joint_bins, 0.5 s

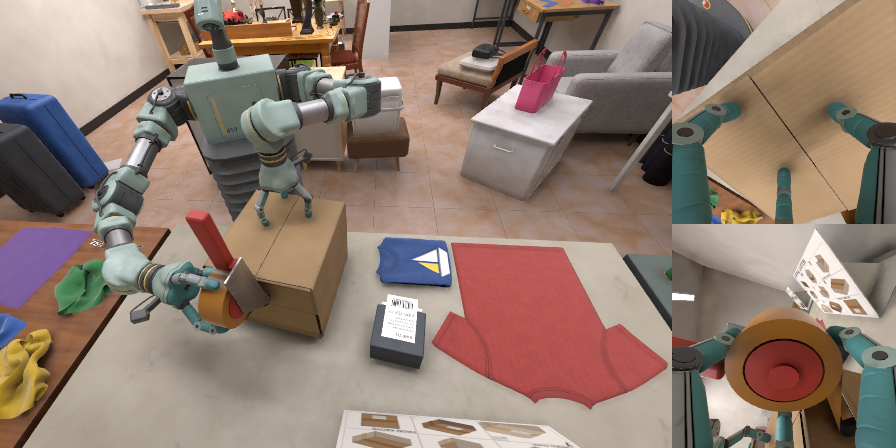R joints 70 26 -63 54 -41 42 -81, 757 -65 1081, 51 86 0, -20 12 -97, 99, tips 0 -58 147, 51 28 147, -48 29 147. L joints 101 22 -87 90 -120 119 87, 513 75 1047, 0 -1 -100, 54 84 -1, 106, tips 0 61 146, 52 -30 146, -53 -31 146. Torso joints 354. Base. Camera 1108 90 1561, -69 13 -71, 25 96 -7

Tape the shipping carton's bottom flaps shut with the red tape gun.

127 130 128 134 128 123 131 152 128 128 128 127 129 128 127 128 128 128 128 128 128 128 128 128 194 128 128 128 128 128 128 128 128 128 128 128 128 128
